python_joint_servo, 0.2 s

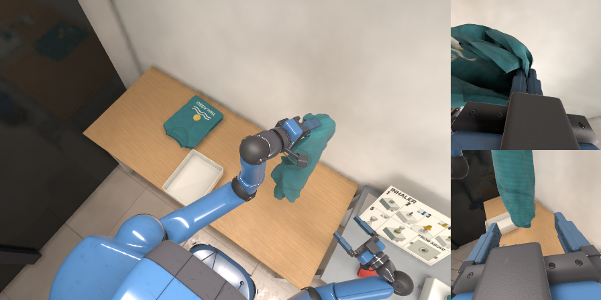R joints 39 31 103 95 -109 -46, 528 -312 1375, 36 92 -17, 93 -37 0, 94. L joints -23 75 110 2 -110 90, 616 -18 1715, 88 -41 -26, 23 -11 97, 7. Torso joints 845. Base. Camera 149 -31 2388, 34 24 -91, 57 -82 0
right.servo_j([0.687, 0.548, 1.798, 1.662, -1.911, -0.809])
right.gripper.move(0.094)
left.servo_j([-0.395, 1.316, 1.914, 0.042, -1.919, 1.572])
left.gripper.move(0.007)
torso.move(0.845)
base.move(0.000, 0.000, 0.000)

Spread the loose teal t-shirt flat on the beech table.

right.servo_j([0.687, 0.547, 1.799, 1.662, -1.911, -0.809])
left.servo_j([-0.395, 1.317, 1.915, 0.042, -1.919, 1.574])
left.gripper.move(0.006)
